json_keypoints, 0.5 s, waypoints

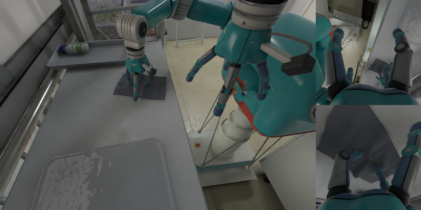R 547 -40 936, 0 -1 -100, 98 -22 1, 37, tips 0 -25 123, 96 0 109, 0 25 123, -97 0 108. L 361 197 1114, 0 0 -100, 50 87 0, 126, tips 0 72 123, 72 0 123, 0 -72 123, -72 0 123. Camera 523 410 1328, -6 -64 -77, -99 12 -2
{"right": {"points": [546.2, -38.8, 1056.3, 518.9, -33.4, 936.1, 574.5, -45.9, 936.5], "thumb": [0.0, -25.1, 123.1], "index": [95.9, 0.0, 108.7], "middle": [0.0, 25.3, 123.2], "ring": [-96.6, 0.0, 108.3]}, "left": {"points": [361.4, 197.0, 1234.3, 397.7, 259.9, 1114.0, 325.0, 133.2, 1114.6], "thumb": [0.0, 72.3, 123.0], "index": [72.5, 0.0, 123.1], "middle": [0.0, -72.4, 123.4], "ring": [-72.3, 0.0, 123.3]}}

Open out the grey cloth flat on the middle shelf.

{"right": {"points": [546.6, -39.4, 1047.5, 519.1, -33.9, 927.3, 575.0, -46.4, 927.6], "thumb": [0.0, -26.0, 123.7], "index": [96.1, 0.0, 108.6], "middle": [0.0, 25.6, 123.1], "ring": [-96.5, 0.0, 108.4]}, "left": {"points": [361.5, 197.0, 1234.3, 397.7, 259.8, 1114.0, 325.0, 133.1, 1114.6], "thumb": [0.0, 72.8, 122.3], "index": [73.1, 0.0, 123.6], "middle": [0.0, -72.4, 123.5], "ring": [-73.2, 0.0, 123.8]}}
